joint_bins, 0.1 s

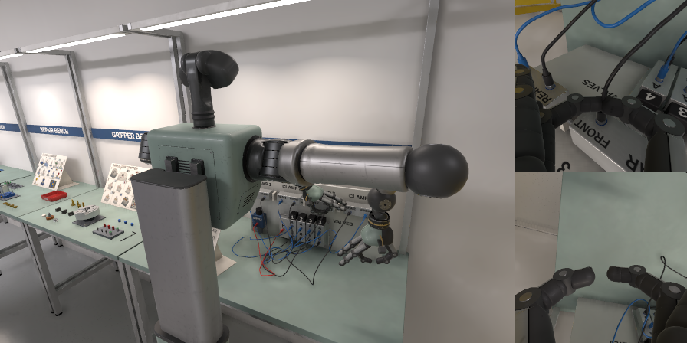R joints 67 111 -88 136 -66 -8 3, 248 -467 222, 8 3 -100, -35 94 0, 12, tips 0 -16 129, 23 102 129, 0 14 131, -23 103 129. L joints 67 1 -80 81 -55 -26 65, 520 -243 233, 23 -55 -80, 2 83 -56, 0, tips 0 8 128, 23 -84 143, 0 -4 129, -23 -78 146. Torso joints 923. Base. Camera -587 -534 793, 83 47 -31, 48 -87 -5

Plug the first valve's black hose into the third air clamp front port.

128 128 128 128 128 128 128 23 128 128 128 128 128 128 128 128 128 128 128 128 128 128 128 128 128 128 128 0 128 128 128 128 128 128 128 128 128 128 128 128 128 128 128 128
